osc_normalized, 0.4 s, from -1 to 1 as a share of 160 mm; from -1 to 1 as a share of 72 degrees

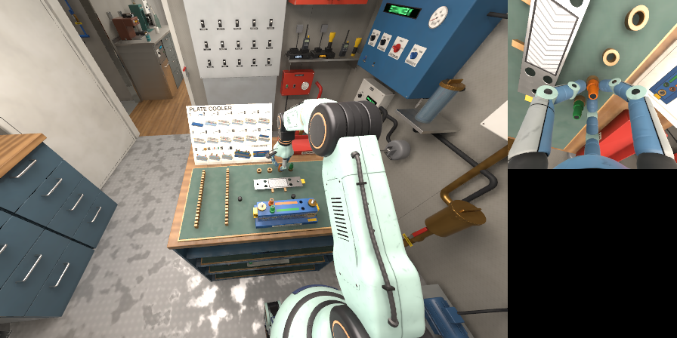R 609 22 54, 0 -1 -100, 100 1 0, 24, tips 0 -20 147, 18 10 146, -18 10 147. Base. Head -5 49. Camera 46 204 680, 66 -5 -75, -8 -100 0

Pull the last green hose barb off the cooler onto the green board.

[0.000, 0.000, 0.094, 0.000, 0.000, 0.000, 0.61, 0.000, 0.000, 0.000, -0.007, -0.005, 0.006, 0.011, -0.003, 0.000, 0.000, 0.000, 0.000, 0.000, 0.000]
